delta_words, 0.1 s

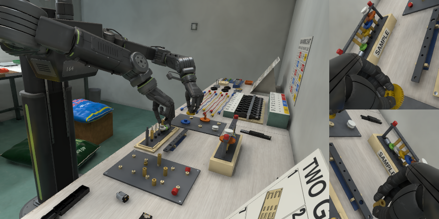R 9 269 666, 0 100 0, 100 0 -2, 5, tips 12 31 104, 20 48 105, 5 49 105, -8 35 50, -18 34 45. L 128 291 858, 0 100 0, -46 0 89, 5, tips 12 -31 104, 20 -49 105, 5 -49 105, -8 -35 50, -18 -34 46. Base. Camera 377, 2 33 95, 100 -6 0

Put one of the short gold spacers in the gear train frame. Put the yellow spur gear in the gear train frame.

R left 4 down 1 away 28 ccw 2 close 5t501504499i499497499m500498499r500500500l500500500 L left 11 up 16 away 2 ccw 1 close 5t500494498i499503499m500503498r500500500l500500500 B500500500
